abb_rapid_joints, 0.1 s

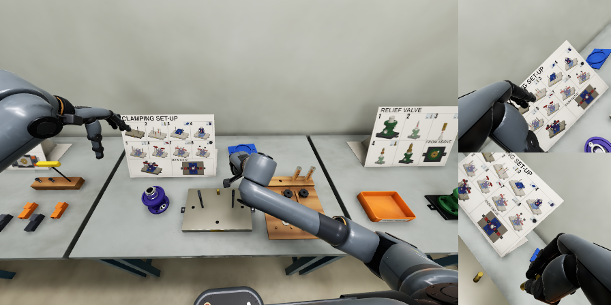R joints 20 37 -49 124 5 -76 51, 510 -56 162, 12 1 -99, 96 24 12, 1, tips 17 37 123, 24 52 124, 6 56 124, -14 43 56. L joints 9 78 3 129 71 -74 29, 522 318 345, 0 0 -100, -98 22 0, 96, tips 17 13 122, 29 -106 123, 6 -107 125, -18 -107 121. Torso joints 790. Base. Head -4 47. Camera 130 -4 686, 68 -4 -73, -6 -100 0
T_ROB_R: MoveAbsJ [19.7,36.8,-49.1,124.0,5.3,-75.8,51.5], vmax, fine, tool0;
T_ROB_R: g_MoveTo 1.1;
T_ROB_R: Set_thumb [17.5,36.6,122.8];
T_ROB_R: Set_index [24.0,52.2,123.6];
T_ROB_R: Set_middle [5.6,56.3,124.4];
T_ROB_R: Set_ring [-13.6,43.2,56.1];
T_ROB_L: MoveAbsJ [9.4,78.3,3.2,128.6,70.8,-74.2,28.9], vmax, fine, tool0;
T_ROB_L: g_MoveTo 96.0;
T_ROB_L: Set_thumb [16.9,12.7,121.9];
T_ROB_L: Set_index [29.1,-106.1,123.5];
T_ROB_L: Set_middle [5.6,-107.0,124.6];
T_ROB_L: Set_ring [-18.0,-107.0,121.0];
Set_torso [789.7];
Set_base [0.0,0.0,0.0];
Set_head [-3.7,46.9];

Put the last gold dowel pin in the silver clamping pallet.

T_ROB_R: MoveAbsJ [18.8,32.4,-55.8,126.5,-5.2,-80.5,56.4], vmax, fine, tool0;
T_ROB_R: g_MoveTo 0.0;
T_ROB_R: Set_thumb [17.3,47.0,119.2];
T_ROB_R: Set_index [24.0,49.4,122.6];
T_ROB_R: Set_middle [5.6,48.9,120.7];
T_ROB_R: Set_ring [-13.4,42.7,56.5];
T_ROB_L: MoveAbsJ [9.3,78.2,3.3,128.7,70.8,-74.2,29.0], vmax, fine, tool0;
T_ROB_L: Set_thumb [16.8,12.6,122.0];
T_ROB_L: Set_index [29.1,-106.0,123.5];
T_ROB_L: Set_middle [5.6,-106.9,124.6];
